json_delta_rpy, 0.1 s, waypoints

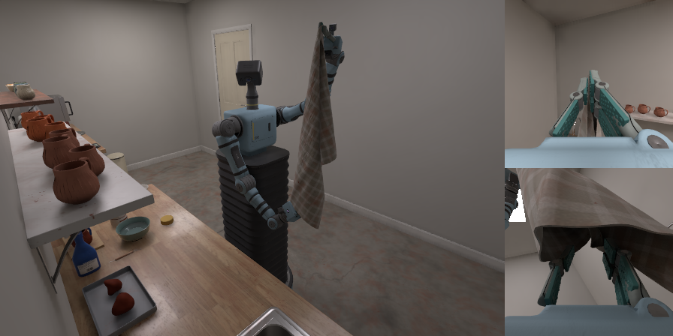R 485 -87 1085, 65 31 69, 76 -36 -55, 50. L 495 -84 1748, 31 -87 38, -94 -34 0, 2. Camera 1102 -954 1678, -70 60 -39, 67 74 -4

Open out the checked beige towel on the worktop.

{"right": {"position": {"x": 11.4, "y": 2.9, "z": 26.7}, "rotation": {"roll": 2.9, "pitch": -2.3, "yaw": 0.6}}, "left": {"position": {"x": -0.4, "y": 0.8, "z": 0.1}, "rotation": {"roll": 0.5, "pitch": 0.4, "yaw": 0.1}, "grip": 0.00}}
